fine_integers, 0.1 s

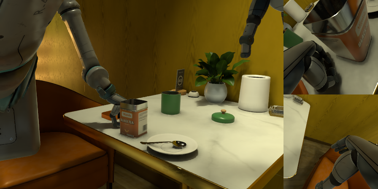R 513 -250 1047, 0 0 -100, 99 -15 0, 93, tips 15 -10 122, 21 103 119, 4 105 123, -13 105 119, -28 102 98. L 439 257 746, -3 -4 -100, -98 18 2, 1, tips 17 -34 104, 18 -63 104, 6 -37 87, -8 -31 78, -18 -32 70. Camera 107 -544 1058, 44 88 -21, 90 -44 2
51348,-24982,104717,23827,20464,22,9310,1488,-975,12204,2125,10340,11906,397,10493,12290,-1252,10538,11946,-2833,10151,9842,43859,25701,74611,19856,-23710,189,103,1745,-3368,10389,1827,-6264,10421,647,-3679,8665,-840,-3137,7820,-1839,-3249,7023

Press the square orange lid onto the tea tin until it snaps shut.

51373,-24929,104717,23824,20464,13,9310,1481,-970,12204,2128,10337,11907,393,10490,12291,-1256,10535,11947,-2835,10149,9843,43669,25785,74412,19805,-23648,243,6,1745,-3468,10389,1825,-6155,10444,644,-3678,8672,-841,-3131,7785,-1778,-3196,7097
